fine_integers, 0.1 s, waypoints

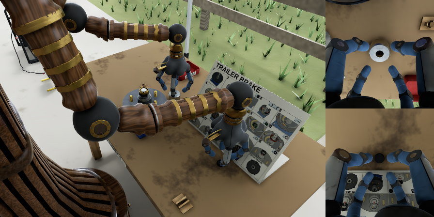R 545 -468 64, 0 0 -100, 71 70 0, 53, tips 0 -36 178, 36 0 179, 0 37 178, -37 0 179. L 648 -49 71, 0 0 -100, -70 71 0, 74, tips 0 47 179, 46 0 178, 0 -46 179, -46 0 179. Base. Camera 22 -794 797, 45 60 -66, 81 -59 0
54517,-46839,6369,-12146,-28954,-41,5338,0,-3642,17841,3620,-5,17893,36,3656,17832,-3682,6,17891,64818,-4915,7114,-11921,29033,0,7354,0,4708,17872,4601,23,17842,-8,-4606,17899,-4635,-40,17896,0,0,0

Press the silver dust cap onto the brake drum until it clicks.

54672,-46935,4913,-12146,-28953,-37,4450,0,-3242,17941,3220,-5,17893,36,3256,17932,-3182,6,17891,64985,-5027,5416,-11915,29030,0,7367,0,4674,17824,4662,23,17856,-8,-4645,17835,-4684,-39,17831,-1,-6,-4
